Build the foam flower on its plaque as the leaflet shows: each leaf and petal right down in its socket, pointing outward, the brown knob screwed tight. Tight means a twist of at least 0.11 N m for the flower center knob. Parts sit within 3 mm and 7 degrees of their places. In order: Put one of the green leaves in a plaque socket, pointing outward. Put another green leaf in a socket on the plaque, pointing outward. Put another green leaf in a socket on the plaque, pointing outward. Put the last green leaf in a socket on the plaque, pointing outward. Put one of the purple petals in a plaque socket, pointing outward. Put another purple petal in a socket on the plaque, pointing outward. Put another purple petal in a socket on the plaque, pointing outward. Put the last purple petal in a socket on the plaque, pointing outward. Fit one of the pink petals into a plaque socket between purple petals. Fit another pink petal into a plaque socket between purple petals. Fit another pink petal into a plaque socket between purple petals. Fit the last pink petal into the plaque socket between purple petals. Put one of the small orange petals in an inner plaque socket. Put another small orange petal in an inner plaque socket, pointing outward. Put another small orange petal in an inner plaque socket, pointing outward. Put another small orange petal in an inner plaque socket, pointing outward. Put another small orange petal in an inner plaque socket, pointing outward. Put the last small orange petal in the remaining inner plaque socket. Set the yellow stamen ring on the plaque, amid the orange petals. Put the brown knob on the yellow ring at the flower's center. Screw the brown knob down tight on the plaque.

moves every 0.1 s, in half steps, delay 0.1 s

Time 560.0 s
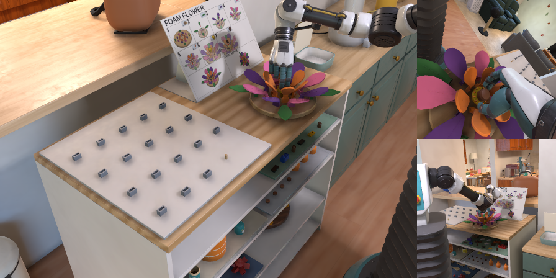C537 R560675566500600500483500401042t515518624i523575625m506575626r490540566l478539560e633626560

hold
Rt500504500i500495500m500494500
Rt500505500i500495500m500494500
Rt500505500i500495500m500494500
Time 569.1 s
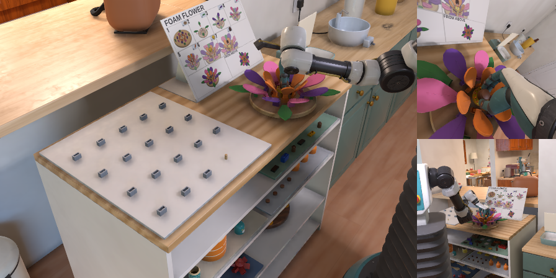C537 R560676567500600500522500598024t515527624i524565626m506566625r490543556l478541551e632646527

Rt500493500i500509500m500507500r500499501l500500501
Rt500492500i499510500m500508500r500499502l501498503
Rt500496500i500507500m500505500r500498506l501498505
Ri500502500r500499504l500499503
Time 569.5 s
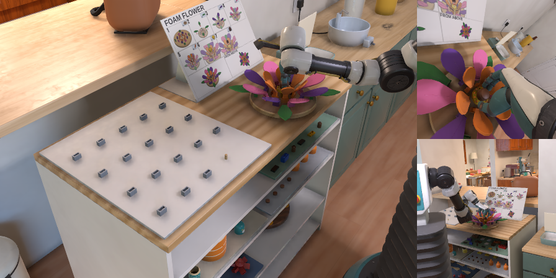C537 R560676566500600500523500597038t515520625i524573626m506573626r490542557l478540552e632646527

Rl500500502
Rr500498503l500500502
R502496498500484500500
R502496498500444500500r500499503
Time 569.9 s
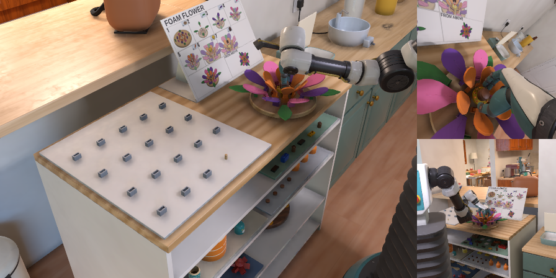C537 R560676566500600500523500597042t515519624i524575626m506575625r490540561l478539556e632646527

R502498500500406500500r500500502l501500502
R504498498500388500500
R502496498500384500500r500501501
R502496498500382502500r500501501l500500501
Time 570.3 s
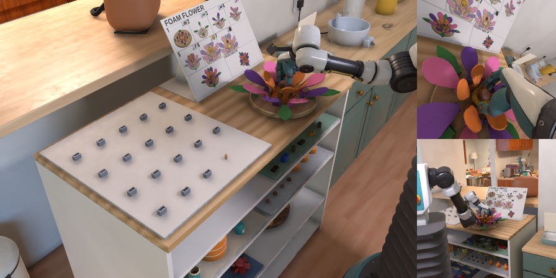C537 R560676567501600500480500598042t515519624i524575626m506575625r490539565l479539558e645650534

R500496498498384502500
R500496496498384502500
R500494496498388502500
R500494496498396502500
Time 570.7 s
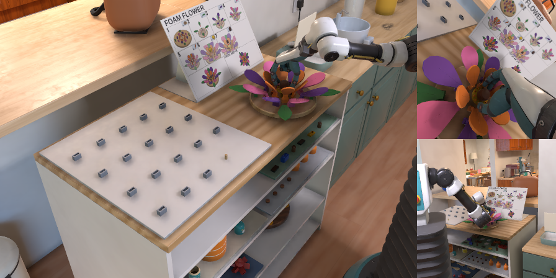C537 R560676567501600501415500553042t515519624i524575626m506575625r490540566l479539559e661642556

R500494496498404502500
R500496496498412500500
R500498500498416500500
R500496500498418500500
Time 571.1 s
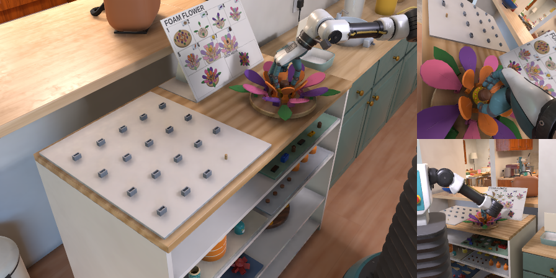C537 R560676566501600501402501478042t515519624i524575626m506575625r490540566l479539559e664627572

R500494500498416500500
R500494498498412500500
R498496498498408502500
R498496498500400502500
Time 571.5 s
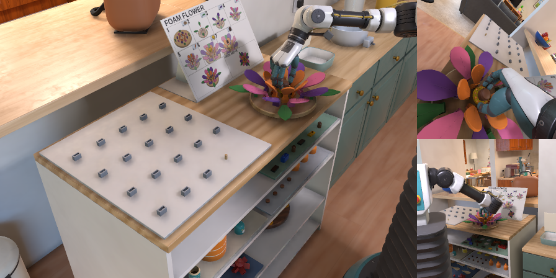C537 R560676567501600501430501428042t515519624i524575626m506575625r490540566l479539559e653625571

R500494496500404500500
R500494494500438498500
R502496494500476498500
hold
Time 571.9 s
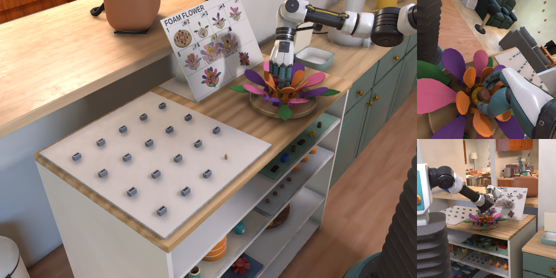C537 R560676566499600500479499402042t515519624i524575626m506575625r490540566l479539559e634626560

hold
hold
hold
hold
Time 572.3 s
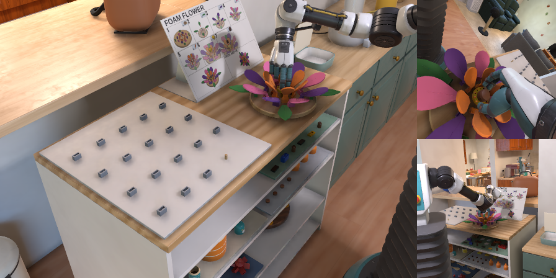C537 R560676566500600500483500401042t515519624i524575626m506575625r490540566l479539559e634626560

hold
Rt500505500i500493500m500495500
hold
Rt500505500i500493500m500495500
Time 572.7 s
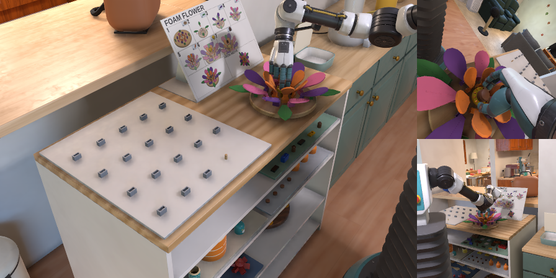C537 R560676566500600500483500401039t515520625i524574626m506574625r490540566l479539559e633626560

Rt500505500i500493500m500495500
Rt500501500i500493500m500495500
Rt500499500i500493500m500495500
Ri500498499m500494500
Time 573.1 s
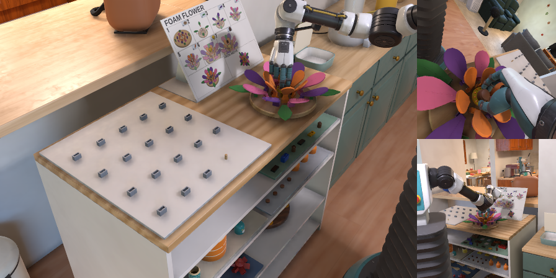C537 R560676566500600500483500401028t515524625i524566626m506567626r490540566l479539559e633626560

Rm500494500
Rt500509498i499494498m500498498
Rt501517496i498490498m500495497r500500497l500500498
Rt502522495i498488497m500493496l501500497
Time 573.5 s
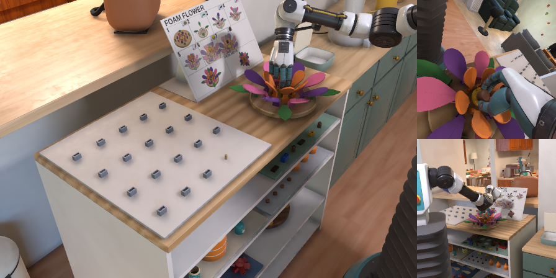C537 R560676566500600500483500401025t515523624i524563626m506564626r490540566l479539559e633626560

Rt501516496i498490497m500493497r500500497
R502496500500512500500i498489497r500500497l501501497
R502498500502550500500r500500497
R502498500502586500500t501517496m499492497r500500497l500500498
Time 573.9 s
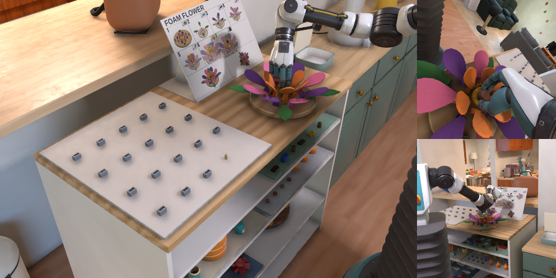C537 R560676566500600500477500403024t515525624i524563626m507564625r490540561l479540556e634626560

R504496500500598502500t501519495i498487496m499491496r500500497l500500498
R502498500500594502500t502521494i498486495m499490496l500500498
R502498498500590500500r500501498l500501498
R502498498500588500500m499489495l500501498
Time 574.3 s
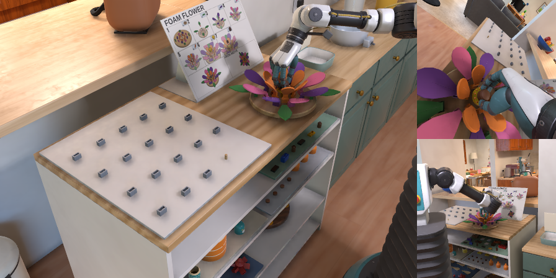C537 R560676566501600500423501436023t514526624i525562626m506564625r490540558l479540553e653625571

R502496496500586502500r499501499
R502496496500586502500
R502496496500586500500t504521494m500489496r500501499l500501499
R502496496502592500500
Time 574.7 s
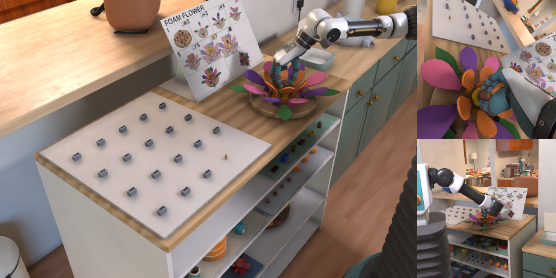C537 R560676566500600499401500489022t514526624i525561626m505564625r490541557l478541551e664627572

R502496498502602500500
R502496498502610500500r499501499
R502496496500618500500
R502496496502618498500
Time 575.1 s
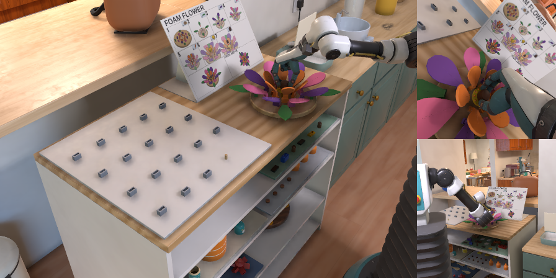C537 R560676567500600499417500556022t515526624i525561626m506564625r490542556l478542551e661643556

R502496496502618498500
R502498494502616498500
R502498494500618500500
R502496494500608500500t503515496i497491497m500492497
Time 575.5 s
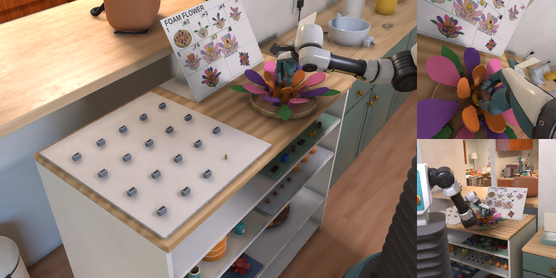C537 R560676567500600500482500598022t515526624i525561626m506564625r489542556l478542551e644650534

R502496494500568498500t501504499i499497499m500498499
R503496492500528498500t500499500i500501500m500501500
Rt500496500i501503500m500503500
Rt500494500i500505500m500505500r500500501
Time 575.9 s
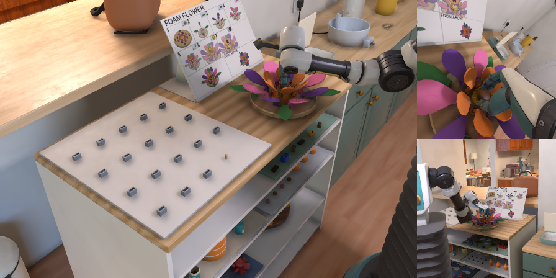C537 R560676567500600500522500597025t515525624i525563626m506566626r489542556l478542551e632646527

Rt500491500i500513499m500509499r500498503l500499501
Rt500496500i499513498m500509499r500498506l501498505
Ri498508499m500504500r500499504
Ri498500500r500500503l501498504
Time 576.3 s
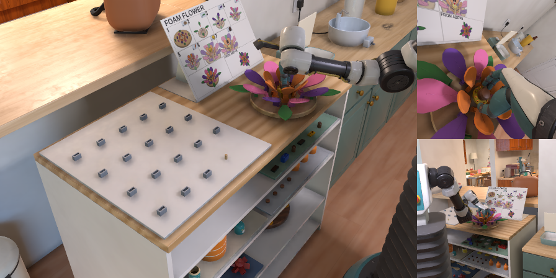C537 R560676566500600500523500597044t515518624i525577625m506576625r490540560l478540554e632646526

Rr500500502l500499504
R502496500500490500500m500499500l500500504
R502496500500452500500i500499500r500500502
R502498500500412500500r500500502
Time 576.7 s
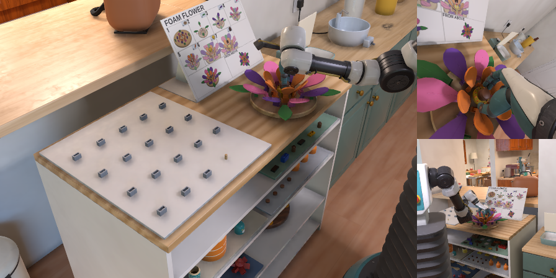C537 R560676566500600500518500598042t515518624i524575625m506575625r490540563l478539559e632646527

R504498498500388500500r500500502
R502496498500384502500r500500502
R502494498500384502500
R500496498500382502500
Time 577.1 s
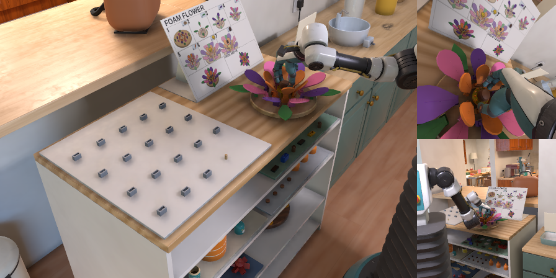C537 R560676567501600500446500584042t515518624i524575625m506575625r490540565l478539559e649650537

R500496496500382502500
R500496494498386502500
R500494494498396500500
R500494496498406500500
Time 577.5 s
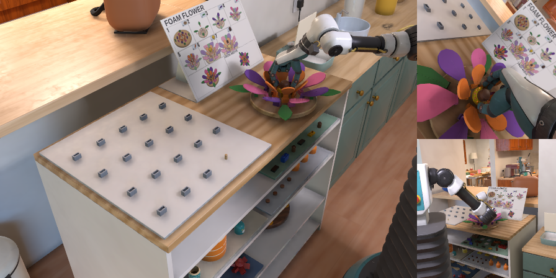C537 R560676566501600501402501521042t515518624i524575625m506575625r490540566l478539559e663639561

R500496498498412502500
R500496500498414502500
R498496502498416500500
R498496500498416500500
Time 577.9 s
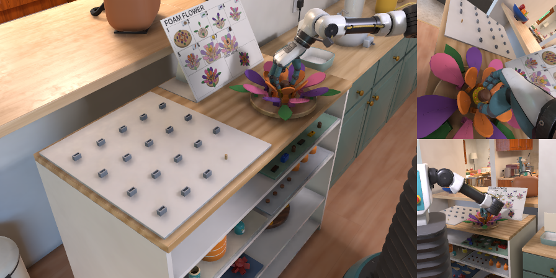C537 R560676566500600501408501461042t515518624i524575625m506575625r490540566l478539559e663626573

R498496498498414500500
R500496498498410500500
R500496498500402500500
R500496496500400500500
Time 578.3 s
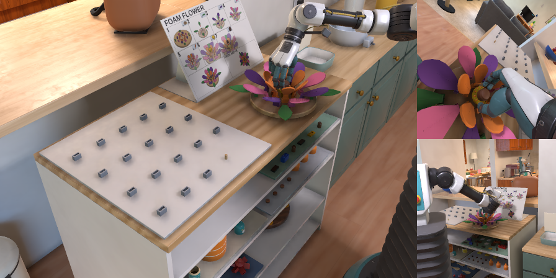C537 R560676567500600500446500416042t515518624i524575625m506575625r490540566l478539559e650626569

R500494494498430500500
hold
R506496499502494498500
Rt500505500i500496500m500495500
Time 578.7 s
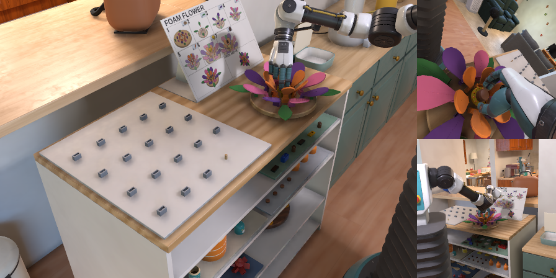C537 R559676566500600499483499401042t515518624i524575625m506575625r490540566l478539559e633626560

hold
Ri500496500m500495500
Rt500504500i500496500m500495500
Rt500504500i500496500m500495500
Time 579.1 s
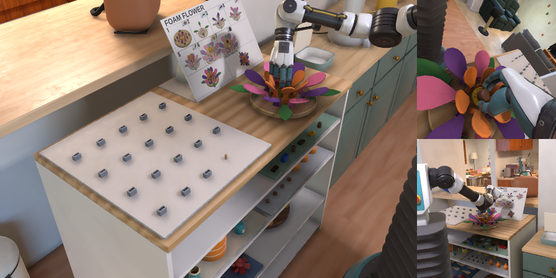C537 R560676566500600500483500401033t515523624i524571625m506570625r490540566l478539559e633626560

Rt500499500i500496500m500495500
Ri500496500m500495500
Ri500496500m500495500
R502496498500508500500i500496500m500500499
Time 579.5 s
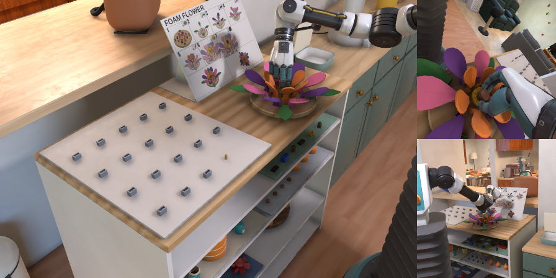C537 R560676566500600500483500401028t515522624i524566625m506564626r490540566l478539559e633626560

R502498500500542500500i500495500m500501499
R502498502502582500500t500505500i500499500m500497499
R504496502500598500500t501512498i499496498m500493498r500500498l501500498
R504496500500596502500t502519496i498492497m500489497r500500497
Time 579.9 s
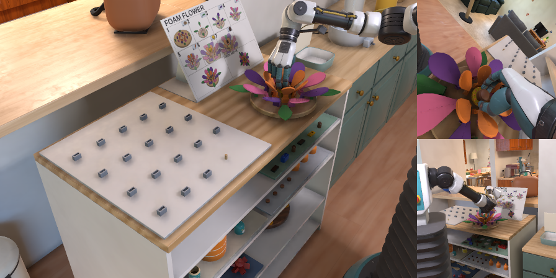C537 R560676566501600501450501414027t515523624i524565626m506564625r490540566l478539559e642627565

R504496498500590502500t502521494i498489496m499487495l501500497
R502496496500588502500t502519495r500500497
R502496496500584502500r500500497l501500498
R502496496500584502500l500500498
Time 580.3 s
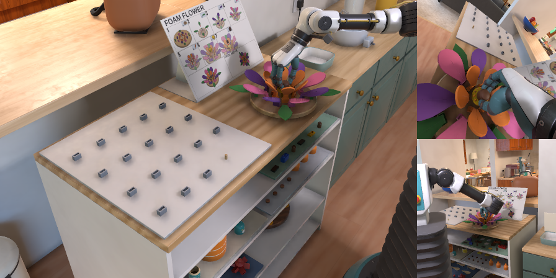C537 R560676566501600500409501459024t515526624i524564625m506564626r490540562l479539556e660625573

R502496494500586502500t502519494r500500497l500500498
R500496494500590500500
R500498496500600500500r500501497l500501498
R502498496502610500500
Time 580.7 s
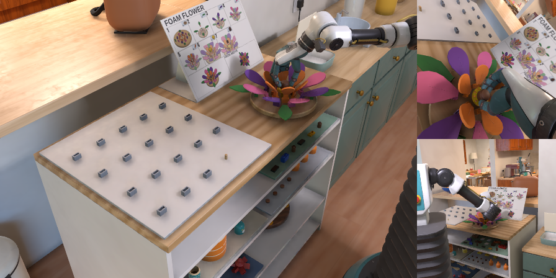C537 R560676567500600500400500509023t515526624i524564625m505564626r490540559l479539554e665633567

R502496496502616500500
R500498496500616498500m500487495r500501498l500501498
R500498496500618498500
R500496496502618498500
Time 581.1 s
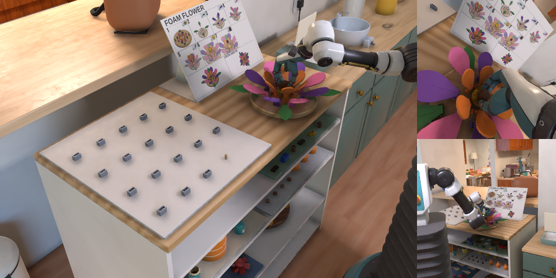C537 R560676567500600499442501582023t515525624i524563625m505563625r490541557l478541552e655648545

R500496494502618498500t501519495i499491498r500502499
R499496494500612498500t501515496i499493498m500490496r500501500
R499496494500576500500t500506499i500497500m500496499
R499496494502534500500t501499500i500501500m500501500r500499500
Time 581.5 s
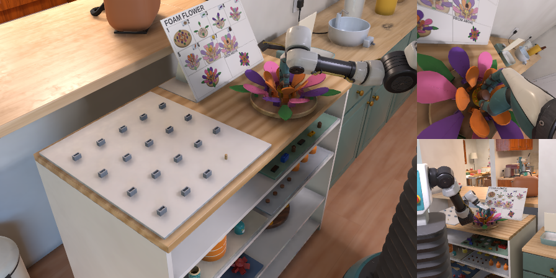C537 R560676567500600500515501599023t514525624i524563625m506564626r490543556l478541551e636648528

Rt501497500i500503500m500502500r500499500
Rt501495500i500505500m500504500
Rt501492500i499509500m500510499r500499502l500499501
Rt500496500i499508500m500511499r500499506l501498505
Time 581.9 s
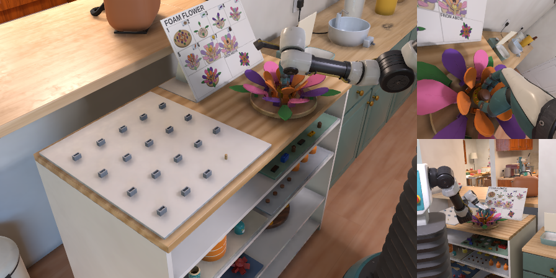C537 R560676566500600500523500597032t515521624i524568625m506568626r490542556l478541551e632646526

Ri500505500m501506499r500499505l500499504
R502496498500496500500m501501500l500499503
R502496498498460500500m500498500r499501504l500500502
R502496500500418500500
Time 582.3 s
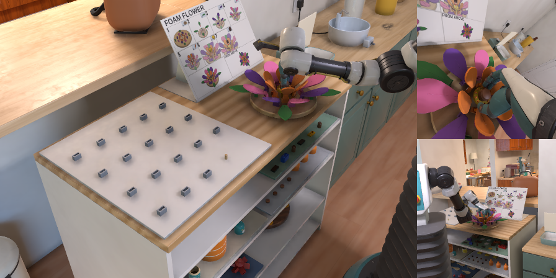C537 R560676566500600500522500598042t515518624i524574625m506576625r490540561l478540555e632646526

R504496500500392500500m500499500l501500502
R504496498500384500500r500500502
R504496498500382500500l500500502
R502496498500384502500r500499501l500500502
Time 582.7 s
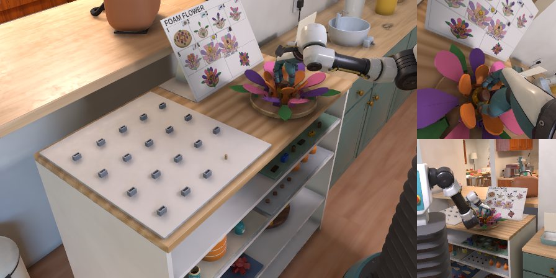C537 R560676567501600500450500586041t515518624i524574625m506575625r490541565l479539558e647650536

R500496496500384502500
R500496496498384502500
R502496496498394500500
R502494498498404502500
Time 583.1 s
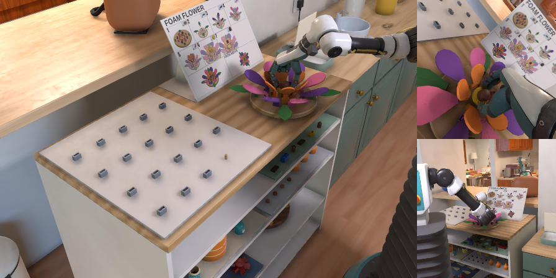C537 R560676566501600501406500533041t515518624i524574625m506575625r490540566l478539559e663640560

R500494498498410502500
R498494500498414500500
R498496500498418500500
R498496500498416500500
